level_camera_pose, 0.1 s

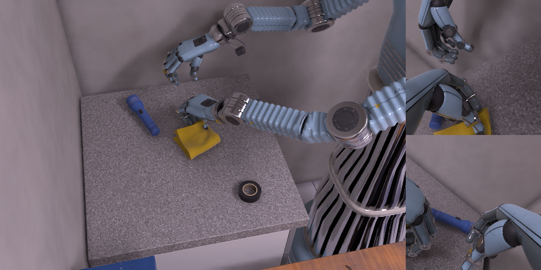R -55 958 1089, 0 100 -1, -98 0 -20, 40, tips 16 61 127, 25 117 128, 7 117 127, -11 118 123, -27 120 107. L -9 1035 978, -1 100 1, 68 1 -73, 25, tips 16 -69 127, 25 -110 127, 6 -111 127, -11 -108 123, -27 -111 106. Camera 1935, 0 75 67, 100 0 0
R486739522500600499402500480040t500500500i500500500m500500500r500500500l500500500 L498759495499600501568501427025t500500500i500500500m500500500r500500500l500500500

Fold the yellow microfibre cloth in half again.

Rt500501500 L498759494497600504568504427017t500495499i500505500m500505500r500503500l500502500
